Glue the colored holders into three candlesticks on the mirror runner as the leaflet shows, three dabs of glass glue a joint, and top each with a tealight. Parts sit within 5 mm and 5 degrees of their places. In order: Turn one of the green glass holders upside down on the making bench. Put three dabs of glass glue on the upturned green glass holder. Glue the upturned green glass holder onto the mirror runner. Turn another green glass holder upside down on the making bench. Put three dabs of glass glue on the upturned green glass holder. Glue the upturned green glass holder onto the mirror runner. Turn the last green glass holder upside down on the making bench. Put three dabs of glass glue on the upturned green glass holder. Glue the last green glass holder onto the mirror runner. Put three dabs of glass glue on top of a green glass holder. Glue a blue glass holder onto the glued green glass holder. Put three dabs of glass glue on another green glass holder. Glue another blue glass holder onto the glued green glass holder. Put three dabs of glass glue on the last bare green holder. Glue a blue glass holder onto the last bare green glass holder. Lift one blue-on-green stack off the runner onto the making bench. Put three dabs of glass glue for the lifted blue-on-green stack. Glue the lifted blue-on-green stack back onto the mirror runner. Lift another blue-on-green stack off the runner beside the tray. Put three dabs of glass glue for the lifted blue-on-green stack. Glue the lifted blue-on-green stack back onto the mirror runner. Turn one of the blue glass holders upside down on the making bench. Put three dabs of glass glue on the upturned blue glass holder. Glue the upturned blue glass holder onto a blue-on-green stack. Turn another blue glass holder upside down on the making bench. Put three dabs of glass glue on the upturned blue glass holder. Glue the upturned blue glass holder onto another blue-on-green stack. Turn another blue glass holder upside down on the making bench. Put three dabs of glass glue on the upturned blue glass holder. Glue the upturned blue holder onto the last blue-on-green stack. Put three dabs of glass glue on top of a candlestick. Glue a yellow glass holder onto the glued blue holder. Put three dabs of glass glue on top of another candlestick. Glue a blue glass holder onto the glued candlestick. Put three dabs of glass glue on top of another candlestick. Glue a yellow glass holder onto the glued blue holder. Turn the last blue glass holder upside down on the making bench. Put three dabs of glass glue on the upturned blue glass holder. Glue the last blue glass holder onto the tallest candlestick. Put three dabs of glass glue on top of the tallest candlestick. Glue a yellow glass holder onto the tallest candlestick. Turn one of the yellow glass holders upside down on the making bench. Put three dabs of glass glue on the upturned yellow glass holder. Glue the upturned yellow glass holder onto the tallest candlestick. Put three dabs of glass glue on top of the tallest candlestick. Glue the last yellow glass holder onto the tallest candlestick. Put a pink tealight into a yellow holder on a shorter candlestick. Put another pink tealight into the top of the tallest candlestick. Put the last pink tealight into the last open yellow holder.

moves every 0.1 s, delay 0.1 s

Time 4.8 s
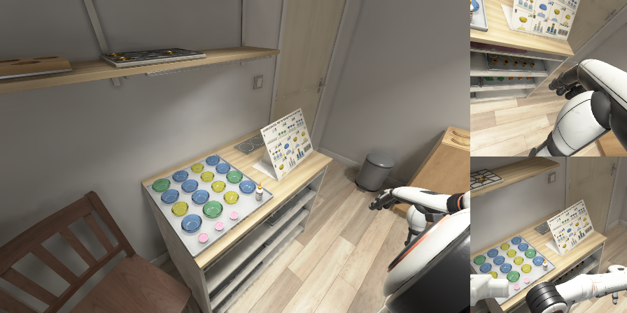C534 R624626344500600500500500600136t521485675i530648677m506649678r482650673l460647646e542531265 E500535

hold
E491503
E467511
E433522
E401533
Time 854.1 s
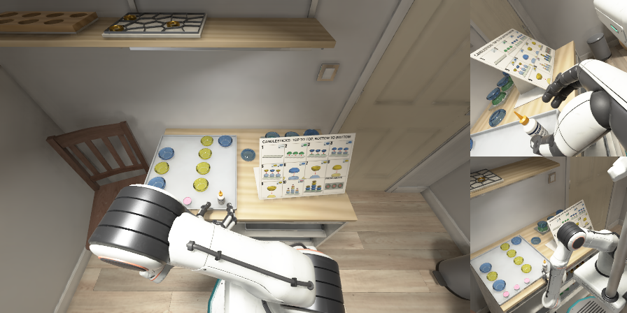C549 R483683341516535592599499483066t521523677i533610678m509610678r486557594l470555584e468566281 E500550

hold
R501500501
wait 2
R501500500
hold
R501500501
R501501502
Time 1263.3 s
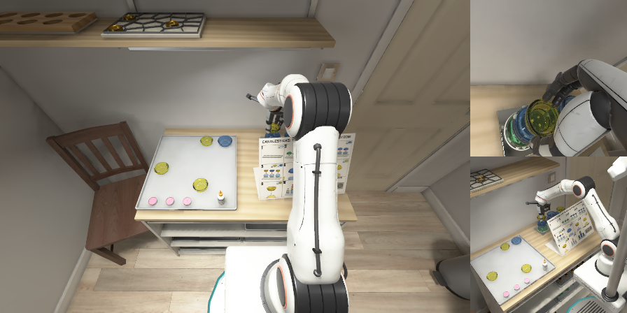C549 R554667448500600500564500577069t522521677i534612678m508611678r485560579l469560572e538552329 E500550

R501507499
R500505499
hold
hold
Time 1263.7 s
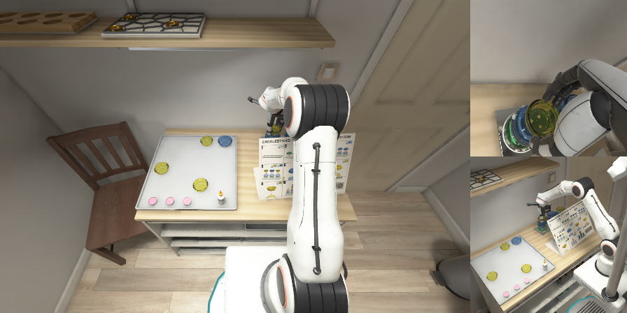C549 R555671449500600501564500576069t522521677i534612678m508611678r485560579l469560572e539554331 E500550

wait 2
R501499499
hold
R501500499
R500501498
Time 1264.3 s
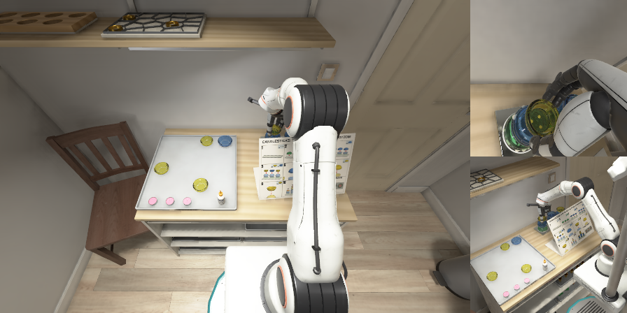C549 R555671449500600501564499577069t522521677i534612678m508611678r485560579l469560572e539554331 E500550

R501501498
R501501498t500513499
R501502499
R500502499
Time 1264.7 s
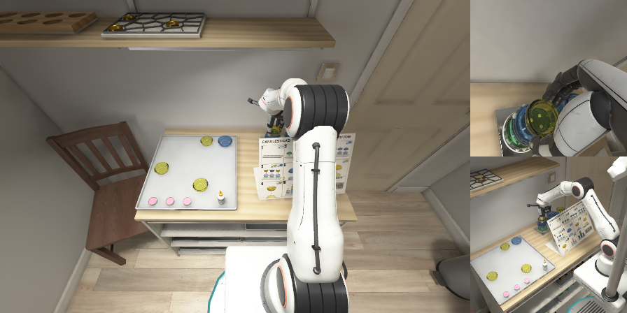C549 R555672449500600501564499577069t522521677i534611678m508611678r485560579l469560572e539554331 E500550

R500501499
R500502499
hold
R500499499
hold
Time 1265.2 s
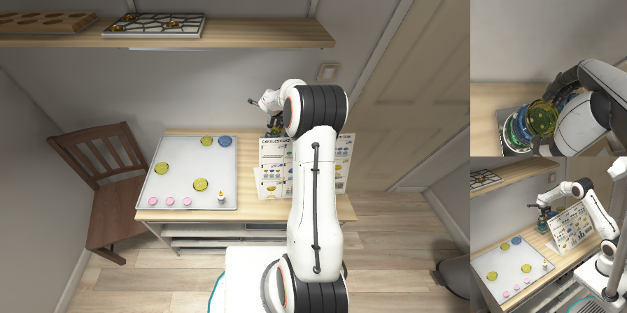C549 R555673449500600501564499577069t521521677i534611678m508611678r485560579l469560572e539555332 E500550

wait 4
R501499499500499500500
R501500499500496500500
R501501499501494499500
R500501499501493499500
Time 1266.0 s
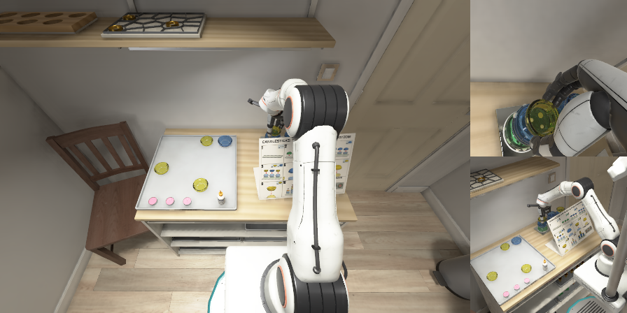C549 R555673449500600500562500578069t522521677i534611678m508611678r485560579l469560572e539554331 E500550

R500501499501493500500t498513498m501495499
R500501499500494500500
R501500499500495500500
hold
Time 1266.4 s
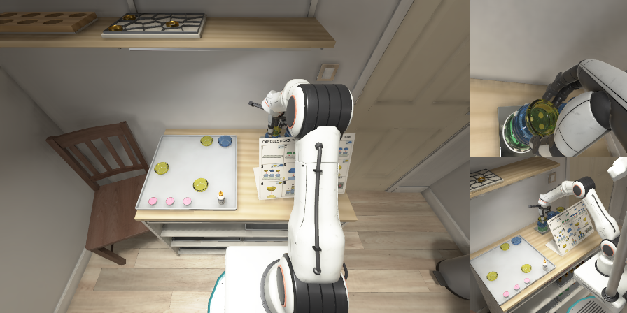C549 R555673449501600501555499584069t522521677i534611678m509611678r485560579l469560572e540553331 E500550

R500500499
hold
hold
hold
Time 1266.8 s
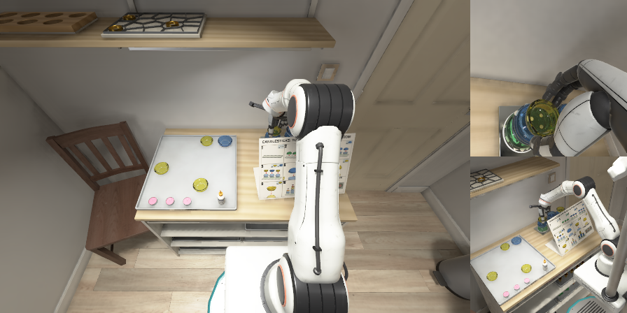C549 R555673449501600501553499585069t521521676i534611678m509611678r485560579l469560572e540553330 E500550

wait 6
Rt500511499i500495500m500495499
Rt500509499i500496500m500496499
Rt500508500
Rt500507500i500496500m500497500r500501500
Ri500497500l501499500
Rt500506500r500500501l501499501
Rt500506499
Rr500500502l501499502
hold
Rr500500501
Rt500506500r500499501
